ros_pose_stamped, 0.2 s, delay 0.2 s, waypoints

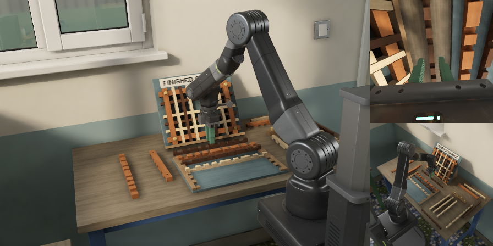R 560 140 843, 0 0 -100, -100 0 0, 28. Base. Camera -788 621 1481, 90 -25 -36, -29 -95 -6
pose: {position: {x: 0.5595, y: 0.1398, z: 0.8430}, orientation: {x: 0.707, y: -0.707, z: 0.000, w: 0.001}}
gripper: {position: 0.0283}
base: {forward: 0.0000, left: 0.0000, turn_left: 0.000}

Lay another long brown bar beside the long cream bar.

pose: {position: {x: 0.5590, y: 0.1396, z: 0.8218}, orientation: {x: 0.709, y: -0.705, z: -0.001, w: 0.001}}
base: {forward: -0.0001, left: 0.0000, turn_left: 0.000}
